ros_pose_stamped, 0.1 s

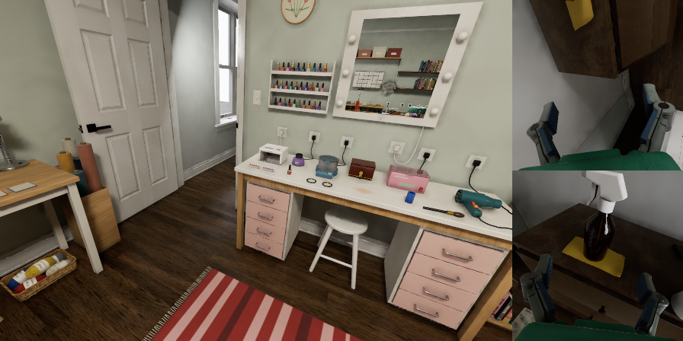R 547 39 1064, 87 26 -42, 29 -96 0, 116. L 524 306 1077, 70 1 -71, -71 -2 -71, 116. Base. Camera 2959 -289 1353, -82 -41 -40, -46 89 5
right_pose: {position: {x: 0.5474, y: 0.0390, z: 1.0644}, orientation: {x: -0.833, y: -0.125, z: -0.533, w: 0.079}}
right_gripper: {position: 0.1160}
left_pose: {position: {x: 0.5243, y: 0.3062, z: 1.0768}, orientation: {x: -0.662, y: 0.645, z: -0.268, w: 0.271}}
left_gripper: {position: 0.1160}
base: {forward: 0.0000, left: 0.0000, turn_left: 0.000}

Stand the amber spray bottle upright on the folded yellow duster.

finished: true
